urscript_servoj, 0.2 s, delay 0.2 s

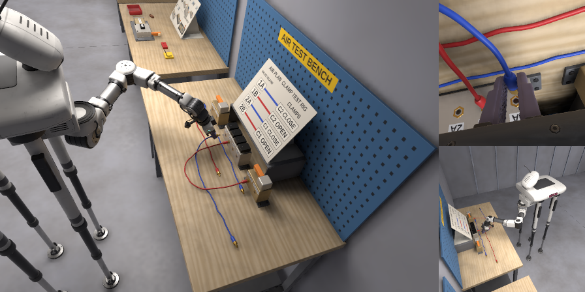R joints -53 101 94 111 -76 -65 -56, 809 -31 919, 47 -6 -88, 13 99 0, 15. Torso joints 611. Base. Camera 298 -894 1880, 38 59 -72, 89 -44 11
servoj([-0.9300, 1.7713, 1.6454, 1.9408, -1.3198, -1.1278, -0.9831])
rq_move(221)
set_torso([0.611])
set_base([0.000, 0.000, 0.0000])

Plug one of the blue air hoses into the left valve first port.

servoj([-0.9070, 1.7645, 1.6496, 1.9123, -1.3183, -1.1290, -0.9761])
rq_move(255)
set_base([0.000, 0.000, 0.0001])
